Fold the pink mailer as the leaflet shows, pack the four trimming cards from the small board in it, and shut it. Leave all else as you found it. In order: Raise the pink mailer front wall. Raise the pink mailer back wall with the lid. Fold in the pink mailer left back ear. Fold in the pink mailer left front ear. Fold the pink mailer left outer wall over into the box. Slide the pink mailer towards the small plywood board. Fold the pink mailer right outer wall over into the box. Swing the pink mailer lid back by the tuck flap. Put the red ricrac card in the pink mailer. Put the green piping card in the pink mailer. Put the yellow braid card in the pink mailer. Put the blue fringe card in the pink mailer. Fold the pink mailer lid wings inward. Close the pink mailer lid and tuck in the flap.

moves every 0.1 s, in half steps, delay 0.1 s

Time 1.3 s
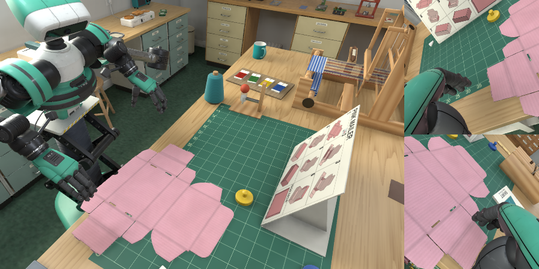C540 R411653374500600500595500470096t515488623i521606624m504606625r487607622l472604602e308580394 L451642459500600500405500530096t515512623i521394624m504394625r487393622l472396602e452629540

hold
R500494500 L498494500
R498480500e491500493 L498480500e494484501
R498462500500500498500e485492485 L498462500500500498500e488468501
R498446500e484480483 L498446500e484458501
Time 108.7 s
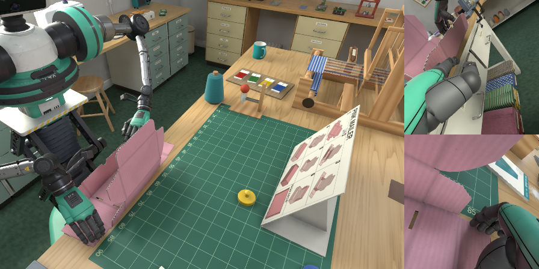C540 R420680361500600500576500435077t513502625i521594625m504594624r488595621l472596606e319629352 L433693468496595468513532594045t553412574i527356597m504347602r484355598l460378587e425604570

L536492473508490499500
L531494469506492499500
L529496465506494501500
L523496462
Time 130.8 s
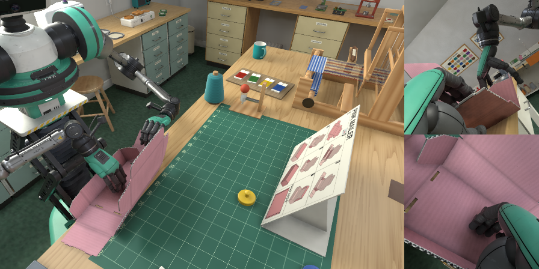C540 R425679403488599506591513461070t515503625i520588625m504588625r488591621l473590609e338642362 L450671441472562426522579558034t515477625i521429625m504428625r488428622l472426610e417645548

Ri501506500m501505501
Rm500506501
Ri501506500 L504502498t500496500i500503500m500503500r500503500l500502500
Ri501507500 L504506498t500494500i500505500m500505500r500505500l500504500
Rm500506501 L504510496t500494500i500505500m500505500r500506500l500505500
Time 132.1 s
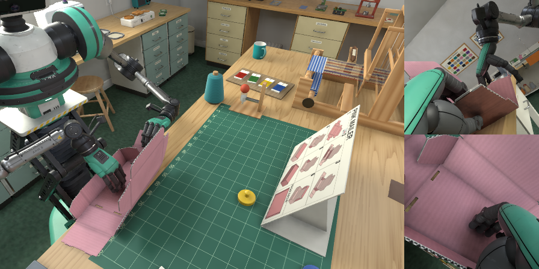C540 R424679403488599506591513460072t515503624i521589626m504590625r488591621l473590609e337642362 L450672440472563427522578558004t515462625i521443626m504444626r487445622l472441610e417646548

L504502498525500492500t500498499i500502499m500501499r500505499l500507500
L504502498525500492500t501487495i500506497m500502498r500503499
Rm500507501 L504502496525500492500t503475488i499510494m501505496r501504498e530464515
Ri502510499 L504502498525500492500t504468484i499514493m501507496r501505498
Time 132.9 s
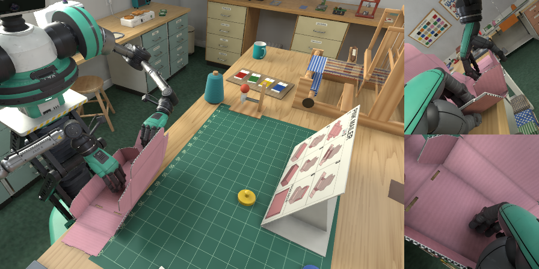C540 R424679403488599505591513461072t515503624i521590626m504591625r488591621l473590609e337641362 L450674441482587453532550581000t515459624i520447624m504446625r487447622l472449610e427634552

L502506496527500491500
Ri503510499 L501506494527498491500
L501506494527498491500
Ri502511499 L501508494527498491500
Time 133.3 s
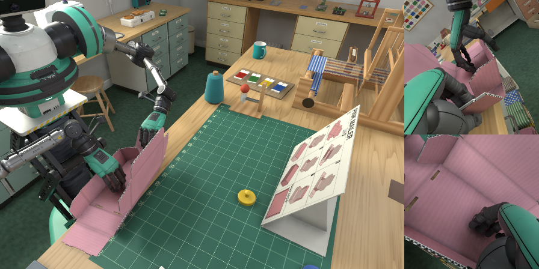C540 R424679403488599505591513460072t515503624i521590626m504591625r488591621l473589609e337641362 L450674441489594469534533588000t515460624i520447624m504446625r487448622l472449610e432630551

Ri502511498m499507501 L501508494527500491500
L501508494527500491500
L501508494527500491500
L501508494526498494500
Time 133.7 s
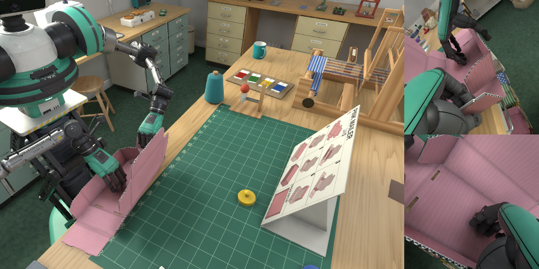C540 R424679403488599505591513461075t515503624i522594625m504591625r488591621l473589609e338641362 L450676441496599487536514592000t515460624i520447624m504446625r487448622l472449610e436629547

Ri501506499m500508502 L504506496516498497500
Ri501505499 L504504498
Ri501503500
Ri500499500 L504502500502498500500
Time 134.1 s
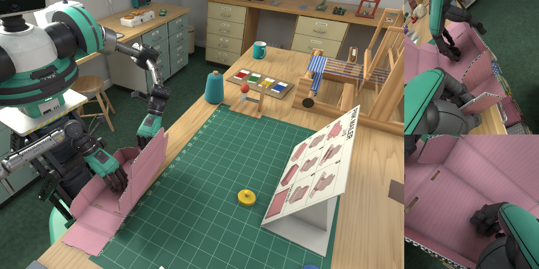C540 R425679403488599505591513461076t515503624i523599624m504590625r488591621l473589609e338641362 L450676440499600495536505593000t515460624i520447624m504446625r487448622l472449610e439629544

Ri499497501
Ri499496501m500510502
Ri499495501
Ri498493501m500511502 L504502498508500499500
Ri498492501 L501502494518500494500
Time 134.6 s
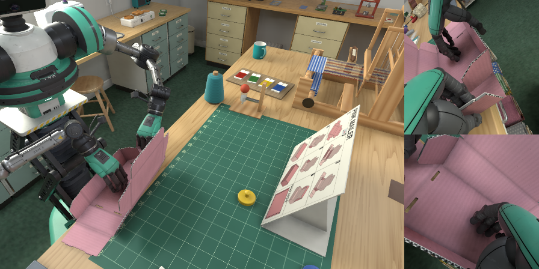C540 R425679403488599505591513461076t515503624i523598625m504589625r488591621l473589609e338641362 L450676440499600496536504593000t515459624i520447624m504446625r487447622l472449610e439629544

Ri498491501m501512502 L501502492525498492500
Ri498490501 L501502492529498489500
Ri499490501m501513502 L501502492529498489500i500513495m501508496
Ri499490501 L501500492529498489500
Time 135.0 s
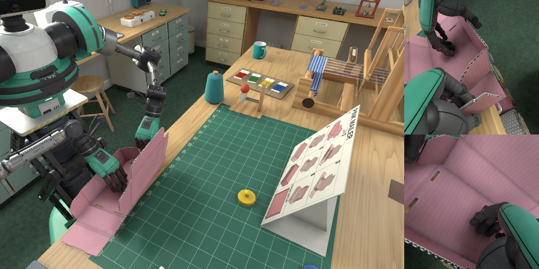C540 R425679403488599505591513461074t515503624i521595625m504589625r488591621l473589609e338641362 L450676440504599510536489593000t515459624i520447624m504446625r487447622l472449610e442630538

L501500492529498491500
Rm501514502 L501502494527500491500
Ri500493501 L502502496523500492500
Rm500515501 L502504498519500492500
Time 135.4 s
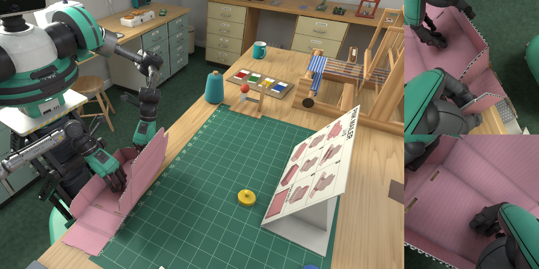C540 R425679403488599505591513460072t515503624i520591625m504589625r488591621l473589609e338641362 L449676439511595528534469589000t516459624i522447625m505446625r487447622l472449610e445631528

Rm500515501 L502504498514498495500
Rm500515501
Ri501496500m500516501
hold
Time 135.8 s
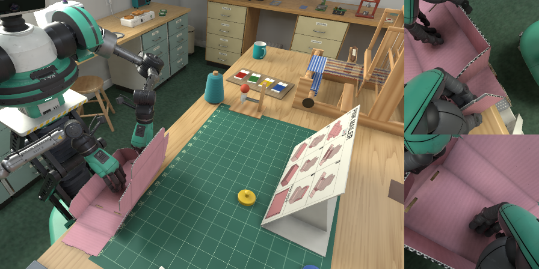C540 R424679403488599505591513460072t515502624i520589626m504590626r488591621l473590609e338641362 L449675439515592536532461586000t516459624i522447625m505446625r487447622l472449610e446631523

Ll501500499
Ri500498500 L504506504502500502500
Ri500500499m500516501 L505506506489500507500
Ri500501500 L505504508475500512500
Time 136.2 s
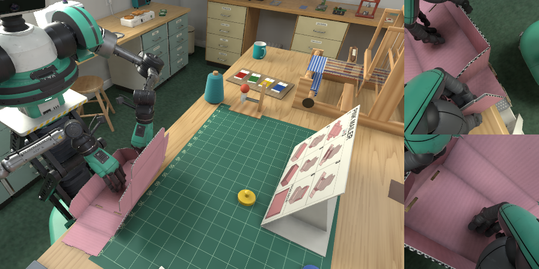C540 R424679403488599505591513460071t515503624i521586626m504590625r488591621l473590609e338641362 L449675439515592536533461586000t516459624i522447625m505446625r487447622l473450609e446631523

Ri500503500m499516500 L505500510465500515500
Ri500504500 L505496510463500515500
Ri500504500 L505496508463500515500t503471486r501507497
Ri500504500m500516501 L505496508463498515500
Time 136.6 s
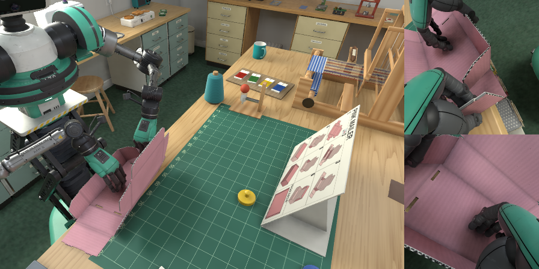C540 R424679403488599505591513461071t515503624i521588625m504591625r488591621l473590609e338641362 L449675439507599516536483592000t516459624i522447625m505446625r487447622l473449609e443631534

Ri500504500 L505498508463498515500
Ri500505500 L505498508463500515500
Rm500516501 L505498508463500515500
Ri501506500 L505498506467500513500e477492536
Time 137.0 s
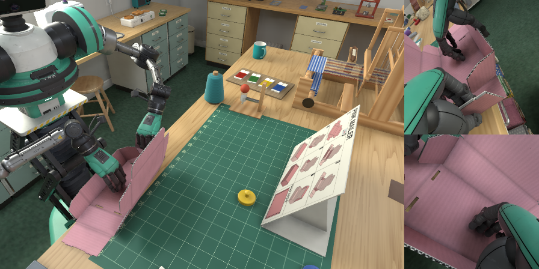C540 R424679403488599505591513461072t515503624i521588626m504591625r488591621l473590609e338641362 L450674440497600491536510593000t515459624i522447625m505447625r487448622l473449609e438629545

L504500504479498508500
Ri501506499 L504500500
Ri500507499
Rm500515501
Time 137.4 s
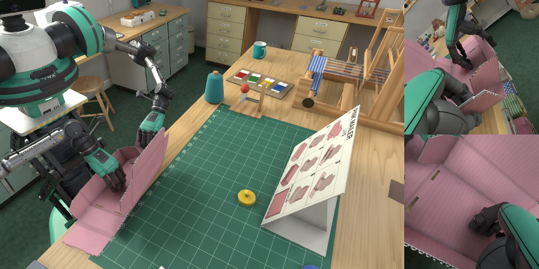C540 R424679403488599505591513461073t515503624i521589626m504592625r488591621l473590609e338641362 L450674440491597475535526590000t515459624i522447625m505447625r487448622l473449609e435628550

hold
Rm500515501 Lt501485494i498507497m500504498r501504498
Ri500501500 Lt500501500i500501500m500501500r500501500
Ri500499500 Li500499500m500499500r500499500l500499500
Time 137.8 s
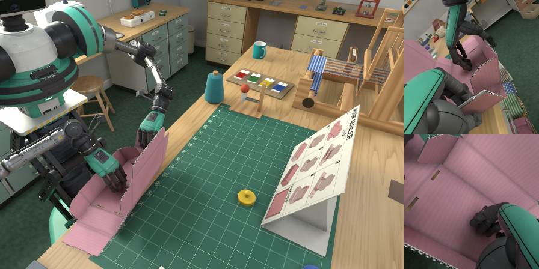C540 R424679403488599505591513461075t515503624i521594625m504592625r488591621l473591609e338641362 L450674440491596475535526590000t515460624i522447625m505447625r487448622l473449609e435628550

Lt500501500i501498500m500498500r500498500l500498500
Ri500498500m501514501 Lt500500499i500497500m500497500r500497500l500497500
Lt500501500i500497500m500497500r500497500l500496500
Ri500497500 Lt500509500i500491500m500492500r500491500l500491500
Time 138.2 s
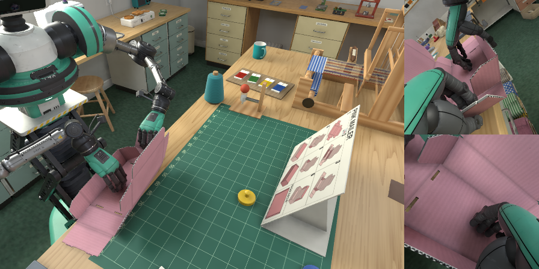C540 R424679403488599505591513461075t515503624i521594625m504591625r488591621l473591609e338641362 L450674440491596475534526590004t515462624i522444625m505444625r487445622l473447609e435628550

Ri500496500 Lt500514500i500487500m500487500r500486500l499486501
Lt500517500i499483500m499484500r500483500l499481501
Lt500516500i499484500m499484500r501488500l500481501
Ri500498501 Lr501488500l500486500
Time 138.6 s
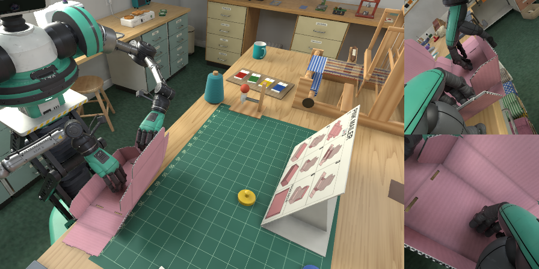C540 R424679403488599505591513460073t515503624i521591625m504591625r488591621l473591609e338641362 L450674440491596475534526590034t515478624i522428625m504429625r487429622l472429610e435628550

Rm500514502
Lm500498500l500497499
hold
Rm500515501
hold
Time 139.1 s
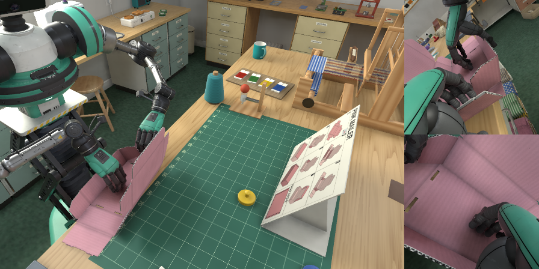C540 R424679403488599505591513460073t515503624i521590626m504591625r488591621l473591609e338641362 L450674440491596475534526590050t515486624i521421625m504421625r488420622l472418609e435628550

Ri500500499 L504498500496500502500
Ri500500499 L504494504490500505500
Ri500501500 L507486507486500505500
L509476511485500507500
L511468515483500508500
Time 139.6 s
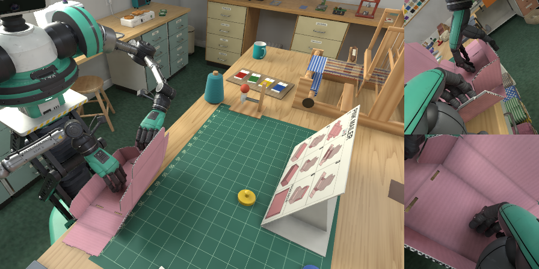C540 R424679403488599505591513460073t515503624i521590625m504591625r488591621l473591609e338641362 L450672441489595470534532588050t515486624i521421625m504421625r488420622l472418609e434628552

L509468515482500506500
Rm499515501 L507470513486500505500
L507468513488500505500
L507468513488502505500
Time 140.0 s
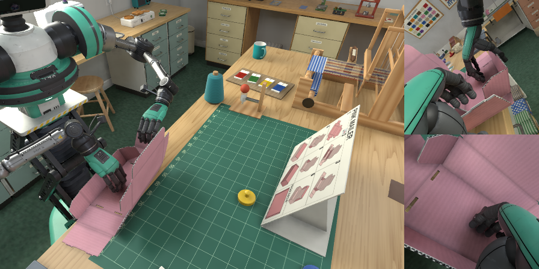C540 R424679403488599505591513460073t515503624i521591625m504591625r488591621l473591609e338641362 L451665444485590459532543584050t515486624i521421625m504421625r488420622l472418609e431625556

Rm500515501 L505468514488502505500
L506474518488500505500
L508482523489500507500e488482521
L511492531489500507500
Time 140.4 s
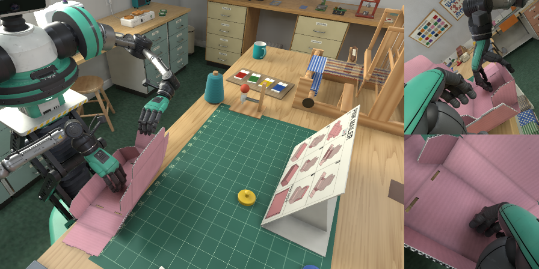C540 R424679403488599505591513461073t515503624i521591625m504591625r488591621l473591608e338641362 L451658447483586452531551580050t515486624i521421625m504421625r488420622l472418609e429623560

L513502533488500505500
L513510535490500505500
L513514533490500505500
L513516529
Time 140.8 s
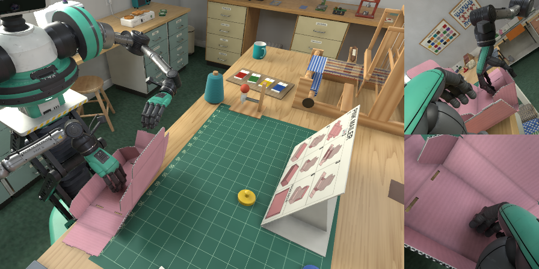C540 R424679403488599505591513461073t515503624i521591625m504591625r488591621l473591608e338641362 L453658454480581445529559576050t515486624i521421625m504421625r488420622l472418609e425621564

L512516521496500502500
L509510511
Rm500514501 L506506503
hold
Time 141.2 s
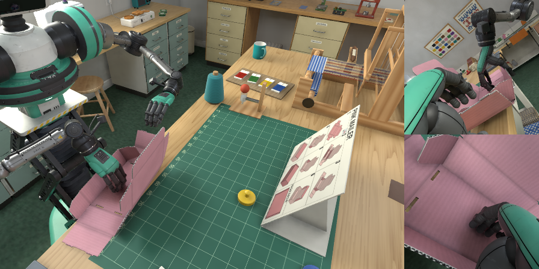C540 R424679403488599505591513461073t515503624i521591625m504591625r488591621l473591608e338641362 L455660459479578442528562573050t515486624i521421625m504421625r488420622l472418609e423622565

hold
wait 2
L502508500498500500500
L502514502
L503524506496500502500
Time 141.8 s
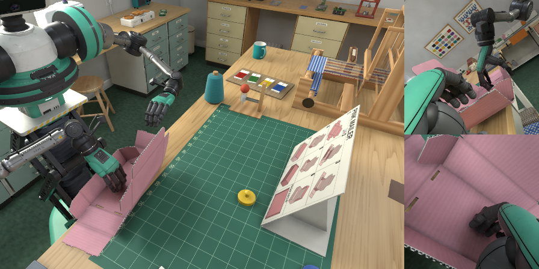C540 R424679403488599505591513461073t515503624i521591625m504591625r488591621l473591608e338641362 L454661459479578441528562573050t515486624i521421625m504421625r488420622l472418609e422622565

L505530506
Ri501499500 L502536504496500502500e495516492
L502536500
L499534494
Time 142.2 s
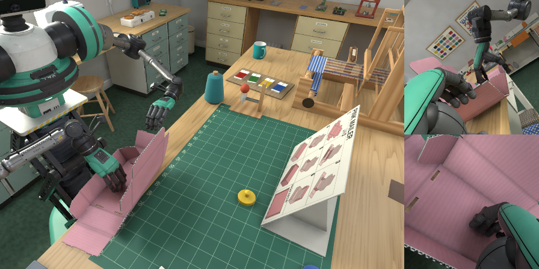C540 R424679403488599505591513460073t515503624i521591625m504591625r488591621l473591608e338641362 L454667460478576439527565571050t515486624i521421625m504421625r488420622l472418609e421625564

L499532490
L496528482
L496522478
L496512474
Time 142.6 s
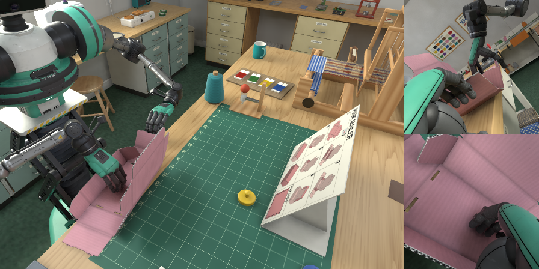C540 R424679403488599505591513460073t515503624i521591625m504591625r488591621l473591608e338641363 L453673458477576439527565571050t515486624i521421625m504421625r488420622l472418609e420629562

L495498472
L493486472502500500500
L496476476
Ri499500500 L496472478504500500500
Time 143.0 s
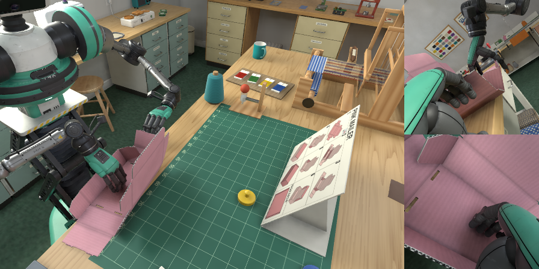C540 R424679403488599505591513460073t515503624i521591625m504591625r488591621l473591608e338641362 L451672453478577440527564572050t515486624i521421625m504421625r488420622l472418609e421631560

L496474478504500500500
L494476474504500500500
L493480472504500500500
L493482472506500497500
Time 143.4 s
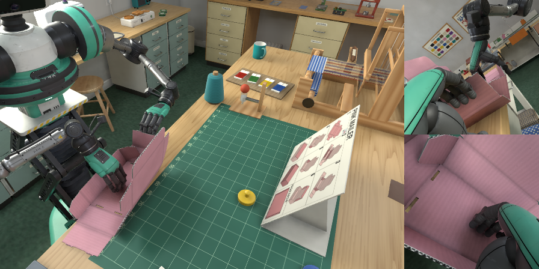C540 R424679403488599505591513461073t515503624i521591625m504591625r488591621l473591608e338641363 L450666449478578442528562573050t515486624i521421625m504421625r488420622l472418609e423629560

L493484470506500497500e520490494
L493486469506500497500
L493486469506500497500
L493486467508500497500
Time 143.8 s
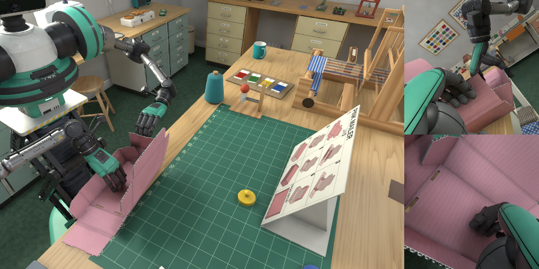C540 R424679403488599505591513461073t515503624i521591625m504591625r488591621l473591608e338641362 L448663444479581445529558576050t515486624i521421625m504421625r488420622l472418609e426628558

L491488467510500497500
L491490465512500497500
Rm501514501 L491490465514500495500
Ri500500501 L493492465514500495500m500499501
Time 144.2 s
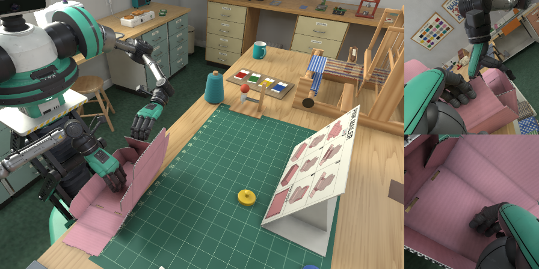C540 R424679403488599505591513461073t515503624i521591625m504591625r488591621l473591608e338641362 L445661438481585451531552580050t515486624i521421625m504421625r488420622l472418609e430628555

L491496465516500495500m500499500
L491498463518500494500i499499500
Rm501514501 L491500463519500492500
L491502463521500492500
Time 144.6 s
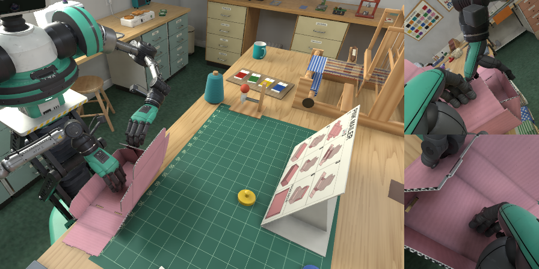C540 R424679403488599505591513460073t515503624i521591626m504592625r488591621l473591608e338641362 L443660431485591462533541585050t515486624i521422625m504420625r488420622l472418609e436628549

Ri500500499 L491506465523500492500i500499501
Rm501513501 L493508470521500492500i500498501
L496508478518498494500
L499506488510498497500
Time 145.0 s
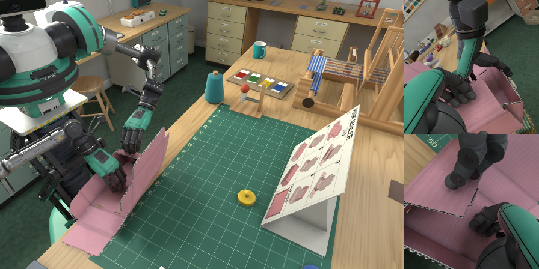C540 R424679403488599505591513460073t515503624i521591625m504591625r488591621l473591608e338641362 L441661426491597475535526590050t515486624i521421626m504420625r488420622l472418609e441630540

L501504494
Li501498500
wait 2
L504504496502500500500
L504506496504500500500
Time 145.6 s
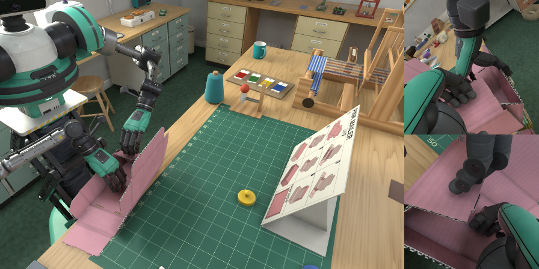C540 R424679403488599505591513460073t515503624i521591625m504591625r488591621l473591608e338641362 L441661425492597478534524591050t515486624i521421626m504420625r488420622l472418609e442630538

Rm500514502 L504508496506500497500
Ri500500501 L501510494508500497500
L501512494508500497500
L501514494510500497500i500501500
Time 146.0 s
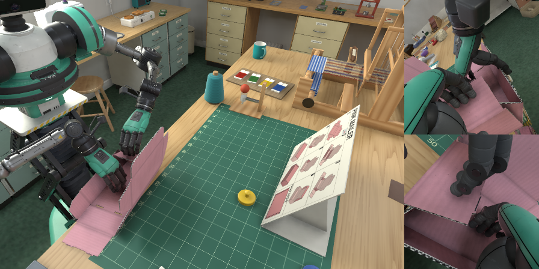C540 R424679403488599505591513460073t515503624i521591625m504591625r488591621l473591608e338641362 L441662425493598481535521592051t515486624i521419626m504420625r488420622l472418609e442630536

L503514494510500497500
Ri500500499m500513501 L503514494510502497500i500503499
L504516496510500497500i500504499
L502516498510500497500i500505500
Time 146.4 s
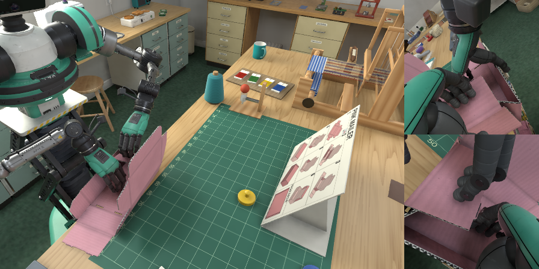C540 R424679403488599505591513460073t515503624i521591626m504591626r488591621l473591608e338641362 L440663424495599485535516592052t515486624i521417625m504420625r488420622l472418609e443630534

Li500506500
L504512500i500507501m500500501
Rm499513501 Li500508500
hold
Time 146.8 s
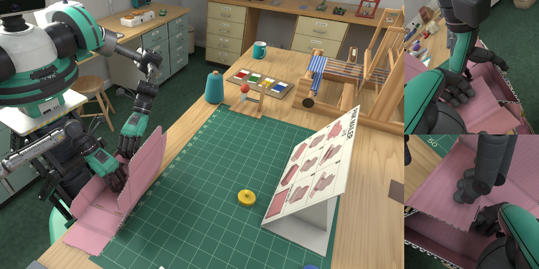C540 R424679403488599505591513461073t515503624i521590625m504591625r488591621l473591608e338641362 L440663423496599488535513593052t515486624i521417625m504420625r488420622l472418609e444630532

Li500508500
Li500505500
L506514503
L507516507506500499500
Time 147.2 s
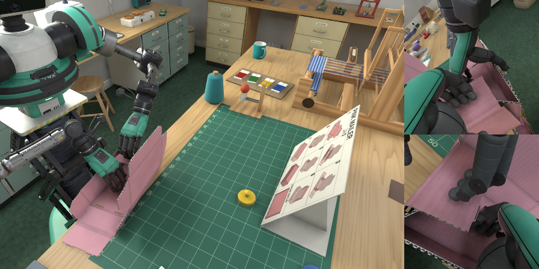C540 R424679403488599505591513461073t515503624i521591625m504592625r488591621l473591608e338641362 L440663423496599488535513593049t515486624i521423625m504420625r488420622l472418609e444631532

Rm500512502 L507520509i500502500
L507524507508500499500i499501500m500502500
L507528505m500504500
L507530505508500499500i499500500
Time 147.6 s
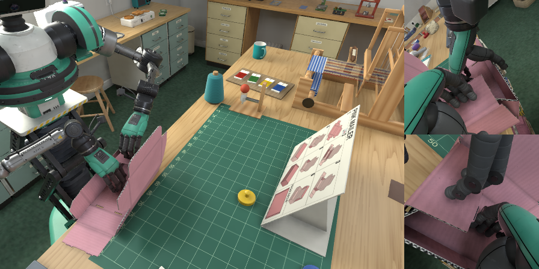C540 R424679403488599505591513461073t515503624i521591625m504592625r488591621l473591608e338641362 L440664424496599488535512593051t515486624i521423625m504417625r488420622l472418609e444630533

L507530505m501506500
R506502497500500500500 L506500497502500500500i500500501
Rm500511502 L506498497504500500500m501507501
Lm500506500
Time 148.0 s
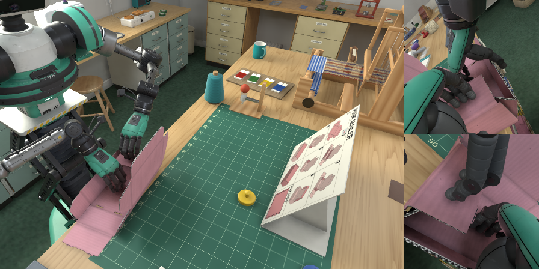C540 R424679403489599504591512461074t515503624i521591625m504593626r488591621l473591608e338641362 L440664425496599488535512593051t515486624i520421625m504419625r488420622l472418609e444630533

Rm500503500 Li500499500m499500500
Rm500502500 Lm500498500
R500506500502500504500m500500499 Li500499500m500497500
R502500500500500500500m500498499 Li500499500
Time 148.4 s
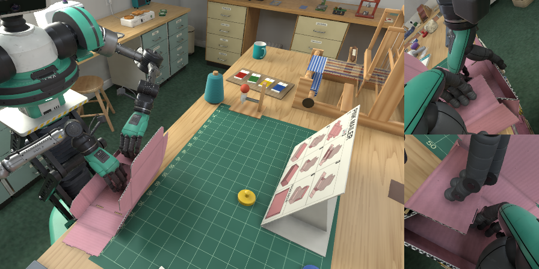C540 R425678403489599504591511461077t515503624i521591625m504599627r488591621l473591608e338641362 L441663424496599490535511593049t515486625i521422626m504423625r488420622l472418609e444630533

Rm500497499
Rm500495500 Li500499500m500499500
Rm500495500
Rm500496500 Li500498500
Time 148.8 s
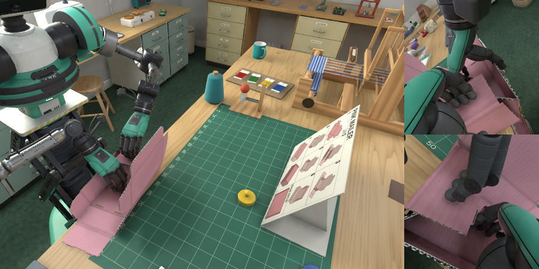C540 R425678403490599504591511460075t515503624i521591625m504595626r488591621l473591608e338641362 L441664424496599490536511593049t515486625i521422625m504421625r488420622l472418609e444630533

Rt500494500i500507500m500504499r500507500l499507497 L502504502500500500500m500499500
Rt500492500i500509500m500507499r500509500l499508497 L501500506498500500500
Rm500506500l499507497 L501496508496500502500
Rm500503500 L499494508492500503500
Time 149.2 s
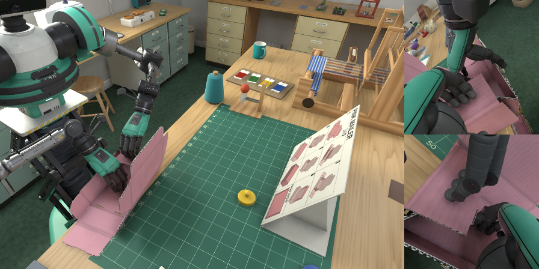C540 R425678403489599504591511460084t515497624i521597625m504596625r488597622l472596607e338641362 L441663425496599489536512593050t515486625i521421625m504420625r488420622l472418609e444630533

L499492506492500503500
L499492506492500503500i499499500
R498494498502498504500 L498494504494500503500
R497482494505496508500 L500498504
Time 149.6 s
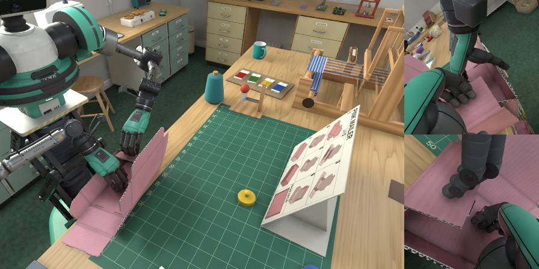C540 R425678403489599504591511461090t515494624i521600625m504599625r488600621l472599605e338641362 L441662426494599484535517592050t515486625i521421625m504420625r488420622l472418609e443629537

R497460490505492510500 Li500499500
R497440486505486510500
R498426480503482506500
R503424472500478500500 Li501499500
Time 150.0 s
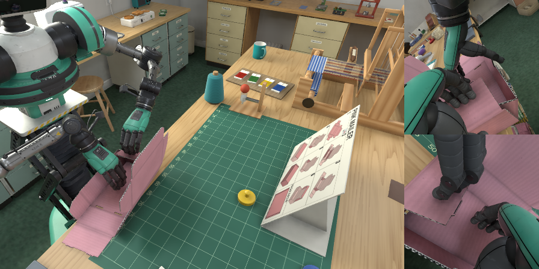C540 R424671401484598506592518466090t515495624i521600625m504599625r488600621l472599605e340639360 L441661426493598483535519592050t515486625i520421625m504420625r488420622l472418609e442629538

R509426467499476494500
R515428464499474492500
R517428464499474490500
R519426464499476488500
